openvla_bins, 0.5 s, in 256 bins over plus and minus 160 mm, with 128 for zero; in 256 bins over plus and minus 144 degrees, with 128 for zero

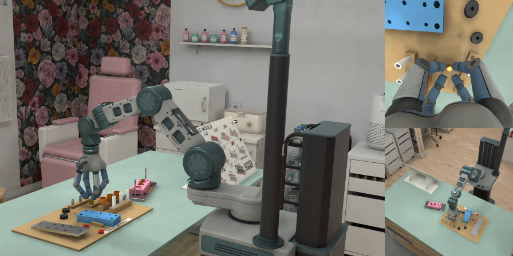R -377 246 1809, -3 98 20, -53 -18 83, 26, tips 0 -22 157, 23 0 157, 0 23 157, -22 0 157. Base. Camera 1522, 3 -98 -20

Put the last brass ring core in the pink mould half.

128 142 130 128 128 128 42 128 128 128 128 128 128 128 128 128 128 128 128 128 128 128
